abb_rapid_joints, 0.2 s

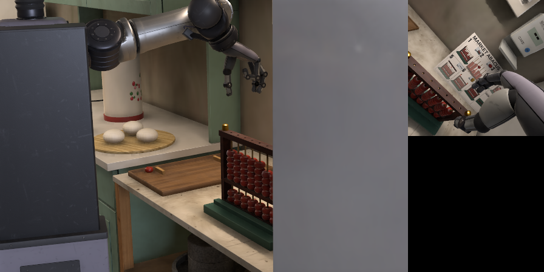R joints 135 76 -147 119 -72 115 63, -156 -448 346, 0 0 -100, 27 -96 0, 56, tips 13 6 104, 20 73 105, 6 77 105, -8 34 55. Torso joints 842. Base. Camera -1583 -54 628, 95 -20 -25, -21 -98 -3
MoveAbsJ [135.4,76.2,-146.6,119.0,-72.0,115.4,62.6], vmax, fine, tool0;
g_MoveTo 56.5;
Set_thumb [12.8,6.0,104.3];
Set_index [19.8,73.3,105.5];
Set_middle [5.6,76.8,105.3];
Set_ring [-8.2,33.9,55.2];
Set_torso [841.9];
Set_base [0.0,0.0,0.0];

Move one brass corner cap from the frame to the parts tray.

MoveAbsJ [135.1,80.4,-144.1,112.5,-66.1,113.4,66.7], vmax, fine, tool0;
g_MoveTo 37.2;
Set_thumb [12.8,14.0,104.3];
Set_index [19.8,62.3,105.5];
Set_middle [5.6,64.9,105.3];
Set_ring [-8.3,33.8,54.7];
Set_torso [843.0];
